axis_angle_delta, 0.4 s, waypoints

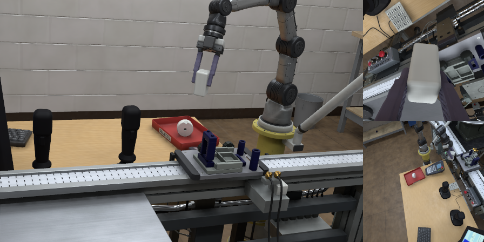R 436 197 389, 28 34 -90, -78 62 -1, 38. Camera 1083 1571 842, -37 -85 -37, -93 35 12

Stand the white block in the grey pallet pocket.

position: -2.0 12.7 -0.6; rotation: 0.00 0.01 1.00 28.6; gripper: 0.0
